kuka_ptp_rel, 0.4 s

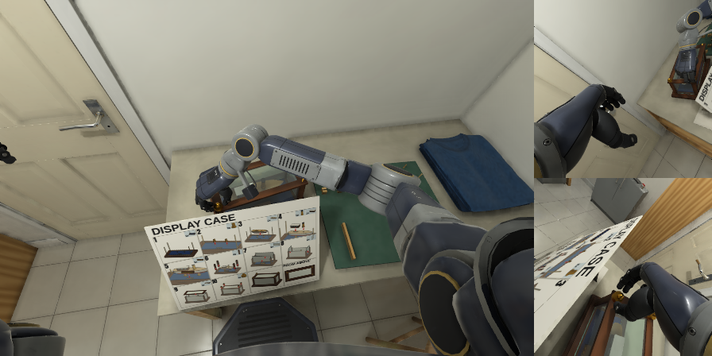R joints 15 53 -77 78 76 -65 -45, 423 83 983, 0 -1 -100, -13 99 -1, 24, tips 15 27 124, 24 66 125, 6 66 125, -10 40 66, -21 39 59. L joints 94 67 -45 102 99 -94 -28, 377 412 1259, 18 -11 -98, -85 49 -21, 66, tips 15 -6 125, 21 -87 125, 4 -87 125, -12 -88 122, -27 -89 109. Torso joints 728. Base. Head -9 56. Camera 103 -9 1576, 54 -8 -83, -15 -99 0

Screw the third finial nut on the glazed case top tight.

R: PTP_REL {A1 -9.97, A2 4.75, A3 3.65, A4 -16.52, A5 12.64, A6 -13.36, A7 -32.29}
R: GRIP(12.6)
R: SET_thumb({thumb_x 0.0, thumb_y 5.1, thumb_z 0.0})
R: SET_index({index_x 0.0, index_y -5.9, index_z 0.1})
R: SET_middle({middle_x 0.0, middle_y -3.9, middle_z 0.0})
L: PTP_REL {A1 0.05, A2 0.05, A3 0.06, A4 0.36, A5 0.06, A6 0.00, A7 0.31}
